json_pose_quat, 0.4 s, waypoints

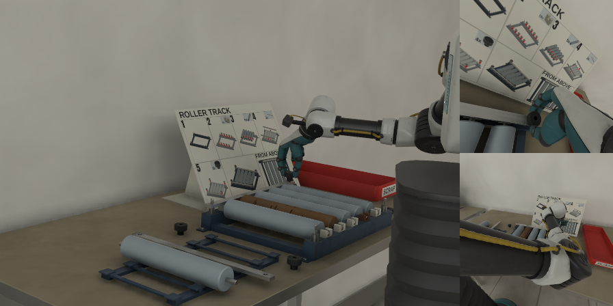R 438 -608 93, 0 0 -100, 71 -70 0, 21, tips 9 28 123, 26 62 125, 9 66 125, -10 43 56, -22 42 50. Base. Camera 189 1366 532, 21 -96 -19, -97 -22 5
{"arm": {"position": [0.438, -0.608, 0.093], "rotation": [0.002, 0.923, 0.385, 0.000], "gripper": 0.021, "thumb": [0.009, 0.028, 0.123], "index": [0.026, 0.062, 0.125], "middle": [0.009, 0.066, 0.125], "ring": [-0.010, 0.043, 0.056], "little": [-0.022, 0.042, 0.050]}, "base": [0.000, 0.000, 0.000]}

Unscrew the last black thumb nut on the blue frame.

{"arm": {"position": [0.436, -0.609, 0.094], "rotation": [-0.001, 0.848, 0.531, 0.001], "gripper": 0.006, "thumb": [0.019, 0.065, 0.107], "index": [0.021, 0.042, 0.116], "middle": [0.005, 0.042, 0.114], "ring": [-0.010, 0.044, 0.056], "little": [-0.021, 0.041, 0.051]}}
